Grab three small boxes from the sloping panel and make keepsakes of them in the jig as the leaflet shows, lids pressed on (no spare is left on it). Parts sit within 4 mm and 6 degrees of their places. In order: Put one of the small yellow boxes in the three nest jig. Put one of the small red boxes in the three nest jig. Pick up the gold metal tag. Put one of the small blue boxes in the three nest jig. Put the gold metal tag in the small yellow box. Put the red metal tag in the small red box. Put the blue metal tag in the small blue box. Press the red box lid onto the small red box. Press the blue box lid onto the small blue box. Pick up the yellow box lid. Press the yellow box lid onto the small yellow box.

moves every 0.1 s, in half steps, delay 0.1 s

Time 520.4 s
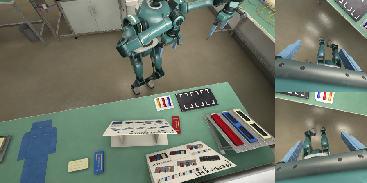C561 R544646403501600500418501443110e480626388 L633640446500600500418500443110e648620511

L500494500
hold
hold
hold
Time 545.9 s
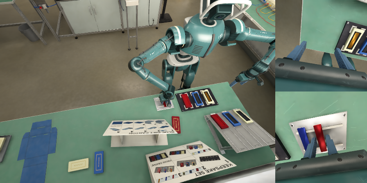C561 R555745356501600501403501475022e495653380 L693710380501600499402500479082e743645435

hold
hold
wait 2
R504472500
R515448500
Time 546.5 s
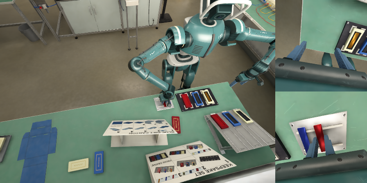C561 R555744356501600501403501475018e494653380 L693710380501600499402500479082e743645435

R549454504500502500500
R581472505e549496443
R597486507500502500500e568500429
R601496509
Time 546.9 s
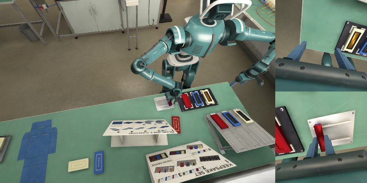C561 R568735357500600500403500476018e499651375 L693710380501600499402500479082e743645435

R600502511500502500500
R601506509
R602502507498502499500
R596502509499502497500
